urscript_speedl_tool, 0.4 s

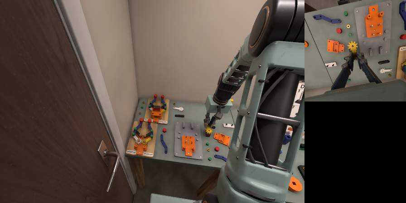R 298 643 447, 0 100 0, -100 0 5, 13. Base. Camera 1537, 0 73 69, 100 0 0

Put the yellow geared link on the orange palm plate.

speedl(in_tool([0.046, 0.043, 0.000, 0.00, 0.00, 0.70]), a=5)
rq_move(240)
set_base([0.000, 0.000, 0.000])
